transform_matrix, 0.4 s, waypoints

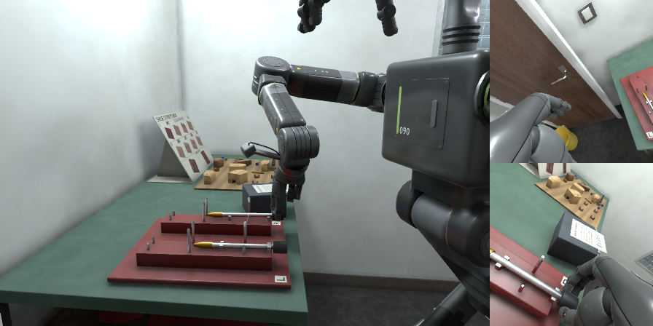R 357 -103 65, 8 -2 -100, -20 -98 0, 19, tips 15 29 124, 23 63 125, 6 63 125, -10 43 56, -22 42 51. L 358 225 444, 0 0 -100, -100 -10 0, 96, tips 15 12 123, 21 -106 124, 4 -106 125, -13 -107 122, -28 -104 102. Base. Camera 553 631 361, -15 -96 -22, -99 15 0
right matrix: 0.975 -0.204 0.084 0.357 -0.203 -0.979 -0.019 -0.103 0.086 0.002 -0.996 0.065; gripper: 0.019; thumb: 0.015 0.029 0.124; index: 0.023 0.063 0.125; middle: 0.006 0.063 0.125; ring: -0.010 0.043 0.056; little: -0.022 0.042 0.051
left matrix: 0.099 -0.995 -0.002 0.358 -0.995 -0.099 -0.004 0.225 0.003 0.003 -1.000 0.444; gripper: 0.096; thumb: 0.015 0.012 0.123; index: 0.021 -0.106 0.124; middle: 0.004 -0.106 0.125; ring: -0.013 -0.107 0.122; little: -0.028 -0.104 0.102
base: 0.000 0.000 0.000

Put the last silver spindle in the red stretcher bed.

right matrix: 0.974 -0.206 0.090 0.357 -0.205 -0.979 -0.020 -0.104 0.092 0.001 -0.996 0.059; gripper: 0.004; thumb: 0.017 0.062 0.110; index: 0.022 0.048 0.119; middle: 0.005 0.045 0.117; little: -0.021 0.041 0.051
left matrix: 0.087 -0.996 0.000 0.358 -0.996 -0.087 -0.005 0.226 0.005 0.000 -1.000 0.444
